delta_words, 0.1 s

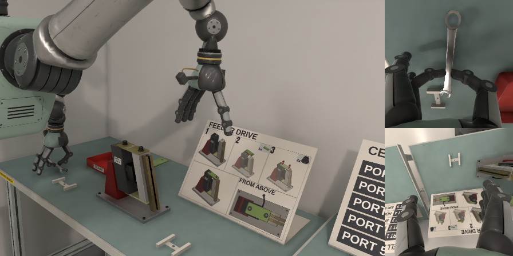R 45 232 856, 0 100 0, -72 0 70, 126, tips 0 -75 145, 23 74 147, 0 74 147, -23 74 147. L -513 571 1312, -2 100 -2, 72 3 69, 7, tips 0 12 129, 23 -79 145, 0 -13 130, -23 -79 145. Base. Camera 598, 2 28 96, 100 -6 0

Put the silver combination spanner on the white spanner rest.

R right 0 L right 14 near 32 ccw 2 close 7t500495498i500500500m500508496r500500500 B500500500
